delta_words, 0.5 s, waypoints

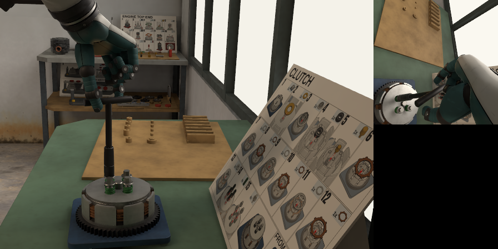R -120 159 687, 18 98 -7, 38 0 92, 30, tips 15 15 124, 15 76 125, 7 44 74, -10 40 66, -21 39 59. Base. Camera 1175, 1 28 96, 100 -4 0

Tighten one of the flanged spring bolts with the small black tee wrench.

R right 1 tipaway 8 cw 63 tipleft 6 close 30t502524496i503476495m500500496r500501496l500500496 B500500500
